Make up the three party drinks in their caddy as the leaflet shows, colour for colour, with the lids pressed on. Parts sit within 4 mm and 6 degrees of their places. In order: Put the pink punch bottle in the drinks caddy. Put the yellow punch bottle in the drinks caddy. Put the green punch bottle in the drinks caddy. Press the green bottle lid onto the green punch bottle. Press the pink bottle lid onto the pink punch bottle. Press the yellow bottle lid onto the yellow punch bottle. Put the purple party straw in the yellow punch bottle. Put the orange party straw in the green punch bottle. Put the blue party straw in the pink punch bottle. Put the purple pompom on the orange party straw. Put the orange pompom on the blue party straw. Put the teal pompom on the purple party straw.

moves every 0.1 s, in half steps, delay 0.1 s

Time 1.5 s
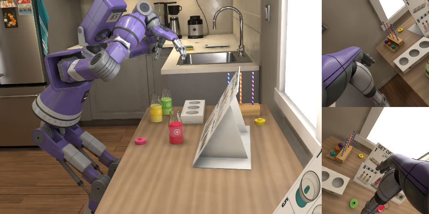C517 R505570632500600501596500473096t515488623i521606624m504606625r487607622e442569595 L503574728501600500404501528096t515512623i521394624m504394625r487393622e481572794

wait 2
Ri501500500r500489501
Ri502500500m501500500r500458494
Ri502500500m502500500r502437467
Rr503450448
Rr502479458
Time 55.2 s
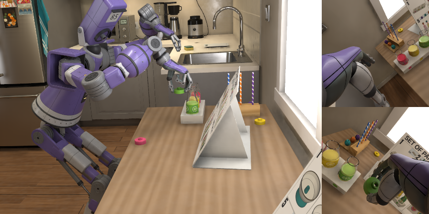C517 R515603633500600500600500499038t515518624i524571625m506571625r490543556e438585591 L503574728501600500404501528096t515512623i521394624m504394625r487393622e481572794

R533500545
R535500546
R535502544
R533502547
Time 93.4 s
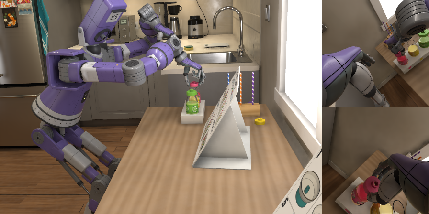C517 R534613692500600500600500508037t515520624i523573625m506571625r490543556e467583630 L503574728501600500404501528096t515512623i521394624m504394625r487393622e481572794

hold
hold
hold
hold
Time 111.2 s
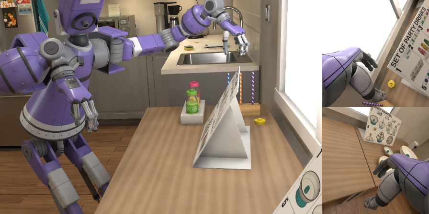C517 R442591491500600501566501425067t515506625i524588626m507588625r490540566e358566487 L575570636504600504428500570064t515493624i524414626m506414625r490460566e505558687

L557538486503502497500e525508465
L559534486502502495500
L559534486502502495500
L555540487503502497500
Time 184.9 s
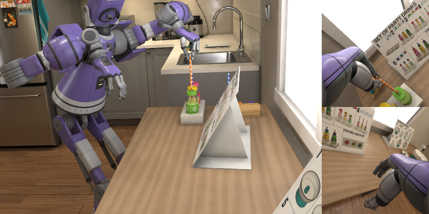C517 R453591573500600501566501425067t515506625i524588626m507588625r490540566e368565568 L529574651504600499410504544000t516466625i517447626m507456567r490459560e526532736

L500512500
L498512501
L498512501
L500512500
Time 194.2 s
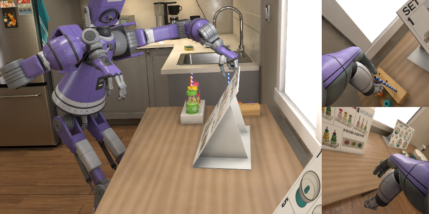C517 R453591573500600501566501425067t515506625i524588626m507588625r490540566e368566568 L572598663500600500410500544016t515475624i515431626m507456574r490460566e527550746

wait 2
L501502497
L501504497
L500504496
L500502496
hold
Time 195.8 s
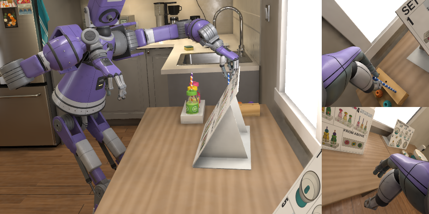C517 R453591573500600501566501425067t515506625i524588626m507588625r490540566e368566568 L573599662500600500410500544002t515467624i516444626m507456574r490460566e527550745

Lt500495500i501506499
Lt500499500i500503499
Lt500495498i500507498m500500499r500500499
Lt501490496i501510496m500500497r500500497
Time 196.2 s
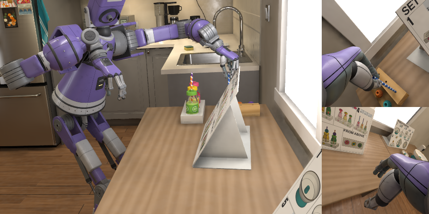C517 R453591573500600501566501425067t515506625i524588626m507588625r490540566e368566568 L573599662500600500410500544000t515466625i516446626m507456574r490460566e527550745

Lt501489496i502511496
Lt501488497i502511496m500500497r500500497
Lm500500497r500500497
Lt501489497m500500497
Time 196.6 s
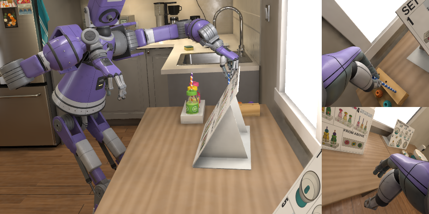C517 R453591573500600501566501425067t515506625i524588626m507588625r490540566e368566568 L573599662500600500410500544000t515464624i517447626m507456570r490460562e527550745

Li502512496m500500497r500500497
hold
Lm500500497r500499497
hold
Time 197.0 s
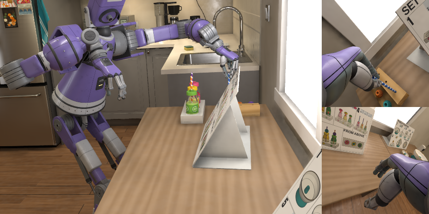C517 R453591573500600501566501425067t515506625i524588626m507588625r490540566e368566568 L573599662500600500410500544000t515464625i517447626m507456567r490459558e527550745

Lm500500497r500499498
hold
L500498500m500499498r500499499
L500496500
L500492500
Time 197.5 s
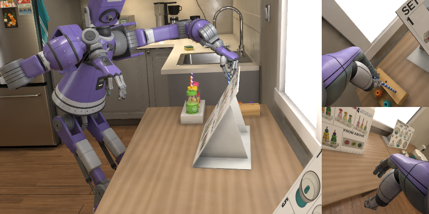C517 R453591573500600501566501425067t515506625i524588626m507588625r490540566e368566568 L573599662500600500410500544000t515464625i517447626m507455564r490458556e527550745

L500486500
L499480498
L498476501
L498476501
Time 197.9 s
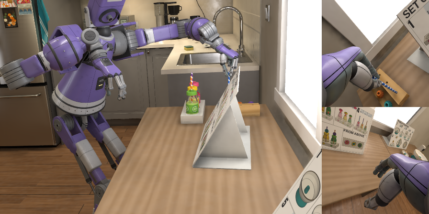C517 R453591573500600501566501425067t515506625i524588626m507588625r490540566e368566568 L573596662500600500410500544000t515464625i517447626m507455563r490458556e527549745

L499476503
L501476502e497484499
L501474502
L500472500
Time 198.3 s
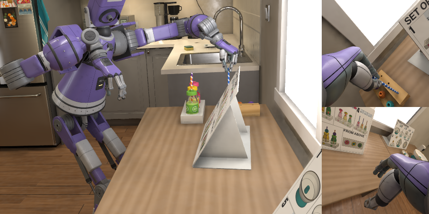C517 R453591573500600501566501425067t515506625i524588626m507588625r490540566e368566568 L572591662500600500410500544000t515464625i517447626m507455563r490458556e527547745

L500472500
L499476498t503489496m500500499r499499499
L502478499
L502482499
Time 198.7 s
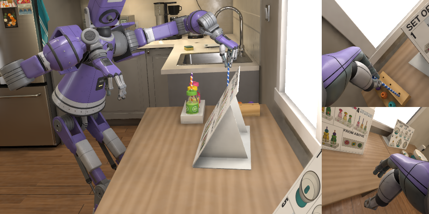C517 R453591573500600501566501425067t515506625i524588626m507588625r490540566e369567568 L572586662500600500410500544000t515464624i517447626m507455563r490457556e526545744

L500488500
L499494498
hold
hold
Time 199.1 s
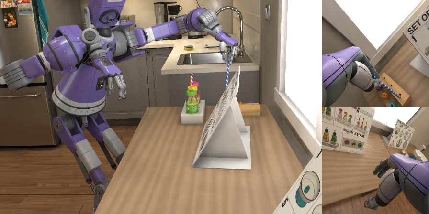C517 R453591573500600501566501425067t515506625i524588626m507588625r490540566e369567568 L572583662500600500410500544000t516464624i517447626m507455562r489457555e526544744

hold
L501494502
L503488501
L500476500
L496468501
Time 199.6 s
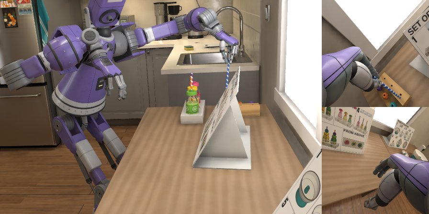C517 R453591573500600501566501425067t515506625i524588626m507588625r490540566e369567568 L573581662500600500410500544000t516464624i517447626m507455562r489457555e526543744

L491462510500504500500
L486464518500506500500t501490497
L482466526500508500500
L480464531500510500500
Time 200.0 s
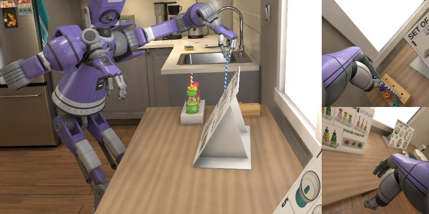C517 R453591573500600501566501425067t515506625i524588626m507588625r490540566e369567568 L571575664500600500411501546000t516464624i517447626m507455562r489457555e525542745

L476464533500510500500
L475466534501510502500e483492533
L475466535501510502500
L477466535500510500500
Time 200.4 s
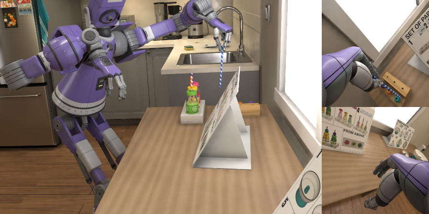C517 R453591573500600501566501425067t515506625i524588626m507588625r490540566e369567568 L566566671500600500415500553000t516464624i517448626m507455562r489457555e521541754

L478468532500512500500
L478470530501512502500
L475472529500510500500
L470478529502508499500
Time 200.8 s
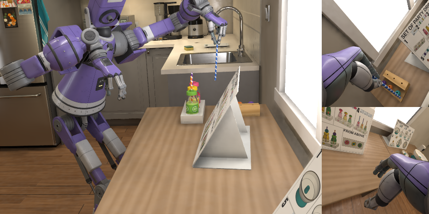C517 R453591573500600501566501425067t515506625i524588626m507588625r490540566e369567568 L561560678500600500420501560000t516464624i517448626m507455562r489457555e518541759

L463486527501510502500
L461492526501510502500
L456496524500510500500
L453498523500510500500
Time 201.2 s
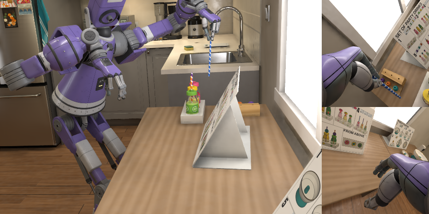C517 R453591573500600501566501425067t515506625i524588626m507588625r490540566e369567568 L553557684501600500424501565000t516464624i517448626m507455562r489457555e515543765

L453500523501508502500
L455502522501508502500
L454504520501510502500
L457506517500508500500
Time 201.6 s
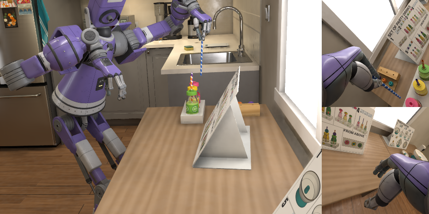C517 R453591573500600501566501425067t515506625i524588626m507588625r490540566e369567568 L543557689500600500428500570000t516464624i517448626m507455562r489457555e511546770

L465514514500504500500
L472520511
L481518505
L489512504
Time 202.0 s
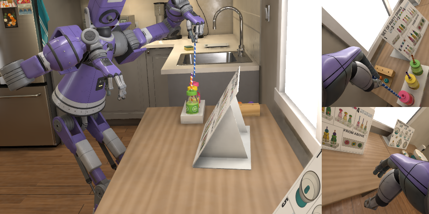C517 R453591573500600501566501425067t515506625i524588626m507588625r490540566e369567568 L536560691501600500430501572000t516464624i517448626m507455562r489457555e509549774

hold
L498502501
hold
hold
hold
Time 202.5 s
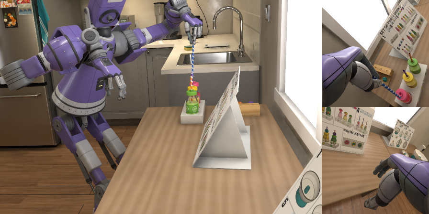C517 R453591573500600501566501425067t515506625i524588626m507588625r490540566e369567568 L535561692500600500430500572000t516464624i517448626m507455562r489457555e508550774

L499500498497500499500
L497502499497500497500
L496504500493500494500
L494504500491500493500
L494504500491500495500
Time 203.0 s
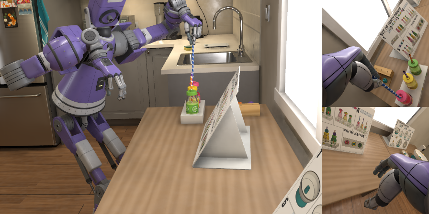C517 R453591573500600501566501425067t515506625i524588626m507588625r490540566e369567568 L534562691503600496431505572000t516464624i517448626m507455562r489457555e506551776

L496504500494500496500
hold
hold
hold
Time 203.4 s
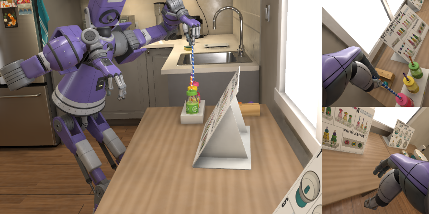C517 R453591573500600501566501425067t515506625i524588626m507588625r490540566e369567568 L534562691506600493431509572000t516464624i517448626m507455562r489457555e505553777

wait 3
L501500502
L501502502
L501504502
L503508501
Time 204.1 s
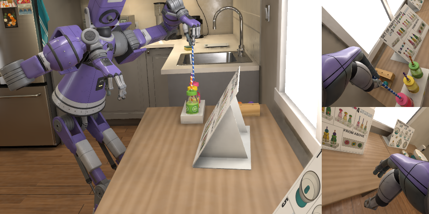C517 R453591573500600501566501425067t515506625i524588626m507588625r490540566e369567568 L534563691506600493431509572000t516464624i517448626m507455562r489457555e505553778

L502510499
L502512499
L500512500
L501512502
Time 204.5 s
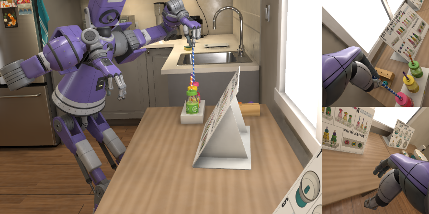C517 R453591573500600501566501425067t515506625i524588626m507588625r490540566e369567568 L534565691506600493431509572000t516464624i517448626m507455562r489457555e504554778

L500512500
L500512500
L500512500
L500512500
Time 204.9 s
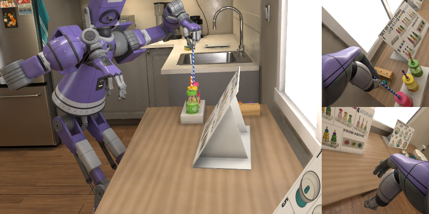C517 R453591573500600501566501425067t515506625i524588626m507588625r490540566e369567568 L534568691506600493431509572000t516464624i517448626m507455562r489457555e503555779

L500512500
L500512500
L500512500
L497512499
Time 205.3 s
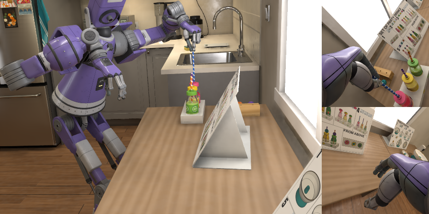C517 R453591573500600501566501425067t515506625i524588626m507588625r490540566e369567568 L534570691506600493431509572000t516464624i517448626m507455562r489457555e503556780

L497512499
L500512500
L500512500t500489497
L500512500
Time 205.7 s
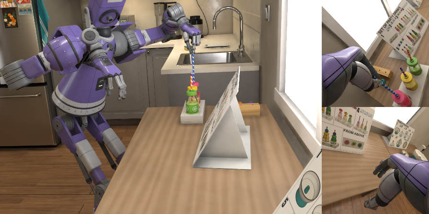C517 R453591573500600501566501425067t515506625i524588626m507588625r490540566e369567568 L534573691506600493431509572000t516464624i517448626m507455562r489457555e502556780

L500512500
L502512499
L503512501
L501512502
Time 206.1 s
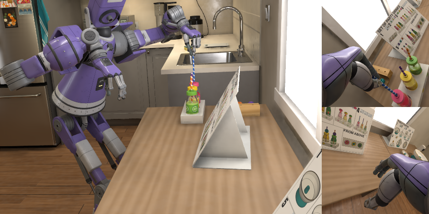C517 R453591573500600501566501425067t515506625i524588626m507588625r490540566e369567568 L534575691506600493431509572000t515464624i517448626m507455562r489457555e501557781

L500512500
L499512498
L501512497
L502512499
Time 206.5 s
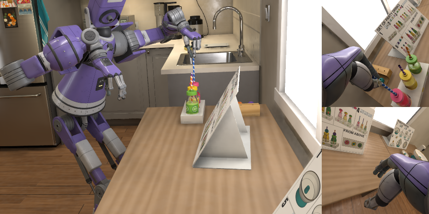C517 R453591573500600501566501425067t515506625i524588626m507588625r490540566e369567568 L534577691506600493431509572000t515464624i517448626m507455562r489457555e501557781

L502512499
L500510500
L500510500
L500512500
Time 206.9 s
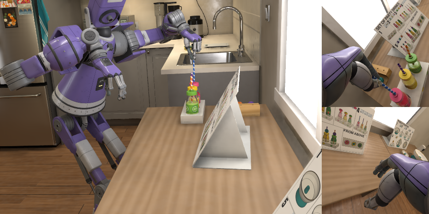C517 R453591573500600501566501425067t515506625i524588626m507588625r490540566e369567568 L534580691506600493431509572000t515464624i517448626m507455562r489457555e500558782

L500514500
L500512500
L498512501t502489497
L498512501
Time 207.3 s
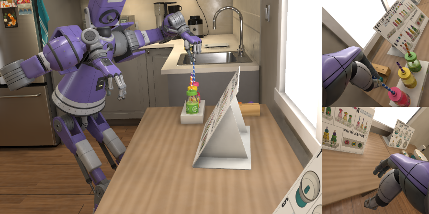C517 R453591573500600501566501425067t515506625i524588626m507588625r490540566e369567568 L534583691506600493431509572000t515464624i517448626m507455562r489457555e499559782

L500512500
L500512500
L498512501
L498512501
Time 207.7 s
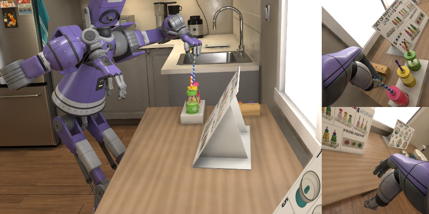C517 R453591573500600501566501425067t515506625i524588626m507588625r490540566e369567568 L534585691506600493431509572000t515464625i517447626m507455562r489457555e498559783

L500512500
L500512500
L500512500
L500512500
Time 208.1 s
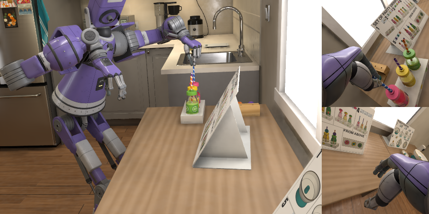C517 R453591573500600501566501425067t515506625i524588626m507588625r490540566e369567568 L534587691506600493431509572000t515464625i517447626m507455562r489457555e498559783

L500512500
L500512500
L500512500
L500510500
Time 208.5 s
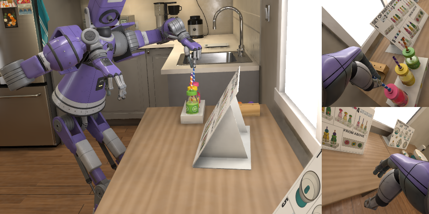C517 R453591573500600501566501425067t515506625i524588626m507588625r490540566e369567568 L534590691506600493431509572000t515464625i517447626m507455562r489457555e497560784

L500510500
L500512500
L500512500
L500512500
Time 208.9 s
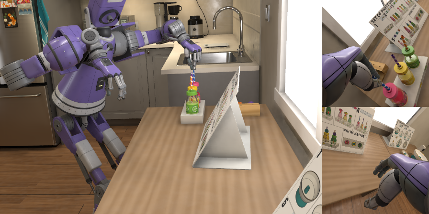C517 R453591573500600501566501425067t515506625i524588626m507588625r490540566e369567568 L534592691506600493431509572000t515464625i517447626m507455562r489457555e497560784

L500512500
L498512501
L498512501
L500512500
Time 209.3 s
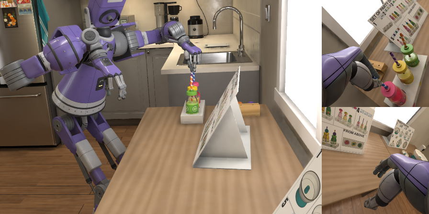C517 R453591573500600501566501425067t515506625i524588626m507588625r490540566e369567568 L534595691506600493431509572000t515464625i517447626m507455562r489457555e496560785

L499512498
L499512498t503489496i502510496
L500512500
L502510499
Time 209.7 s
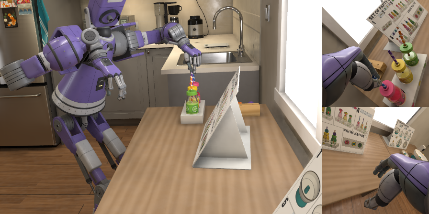C517 R453591573500600501566501425067t515506625i524588626m507588625r490540566e369567568 L534598691506600493431509572000t516463624i518447626m507455562r489457555e496560785

L500500500
hold
hold
hold
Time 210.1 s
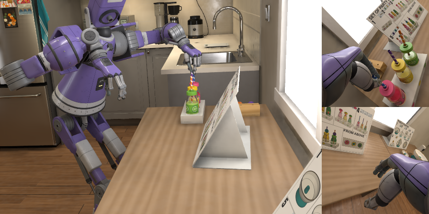C517 R453591573500600501566501425067t515506625i524588626m507588625r490540566e369567568 L534598691506600493431509572000t516463624i518447626m507455562r489457555e496560785

hold
hold
Lt502491497
Lt501496499i500505499
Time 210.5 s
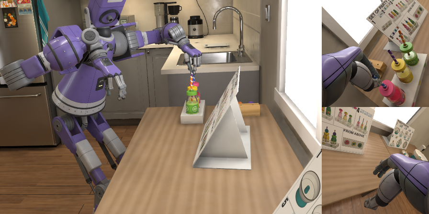C517 R453591573500600501566501425067t515506625i524588626m507588625r490540566e369567568 L534598691506600493431509572000t516463624i518447626m507455562r489457555e496560785

Lt500501500i500499500
hold
Lt500502500i500498500
Lt500501500i500496500
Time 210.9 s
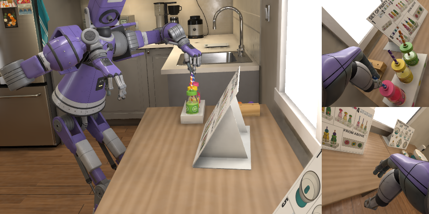C517 R453591573500600501566501425067t515506625i524588626m507588625r490540566e369567568 L534597691506600493431509572000t516466624i518447626m507455562r489457555e496560785

Lt500503499i499492500
Lt500509499i498481499m500501505r500502504
Lt500511500i498483498m500502507r501503506
Lt499506501i498491499m500501505r501502508
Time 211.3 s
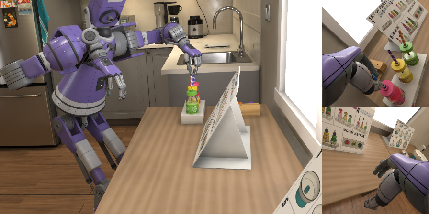C517 R453591573500600501566501425067t515506625i524588626m507588625r490540566e369567568 L534598691506600493431509572014t516474624i516432625m507456567r490459559e496560785

Lt499501501i499499500m499500506
Lm499500505r500500504
Lt500499500
Li500501500m500500502r500500502
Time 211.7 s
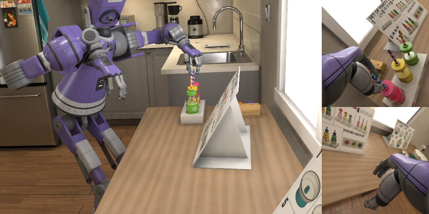C517 R453591573500600501566501425067t515506625i524588626m507588625r490540566e369567568 L534598691506600493431509572016t515475625i515431625m506457573r490460566e496560785

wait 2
L500496500
L500490500
L502480499
L504470499
